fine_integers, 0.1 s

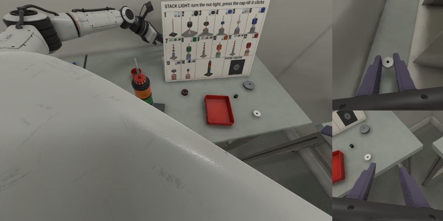R 463 -264 154, 58 34 -74, 17 -94 -30, 50. L 678 401 54, 69 -38 -62, -48 -88 0, 25. Base. Head 35 60. Camera 125 38 468, 41 29 -87, 57 -82 0
46259,-26438,15372,-26440,-977,-9091,5042,67768,40142,5449,25622,-6562,12511,2502,0,0,0,6118,10485

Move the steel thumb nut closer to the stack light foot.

46599,-25503,14998,-26208,1202,-8338,5042,65324,41338,6159,25610,-6563,12506,2036,0,-1,-1,6112,10484
